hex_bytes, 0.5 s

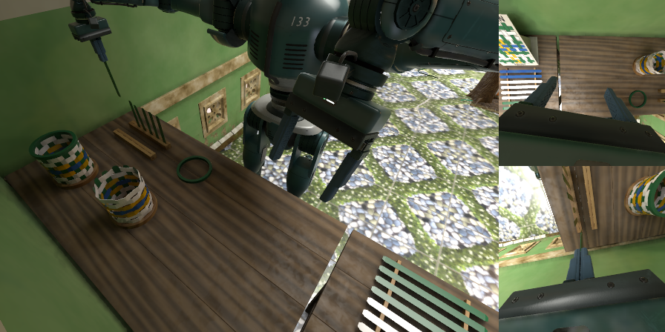R -536 387 892, 0 100 -1, -58 0 -81, 0. L 80 256 227, -30 92 -25, -64 0 77, 90. Base. Camera 732, 1 74 68, 100 -2 0

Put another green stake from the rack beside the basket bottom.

CDBC658037FD7F97E1FFA8008008008008008002F9800800800
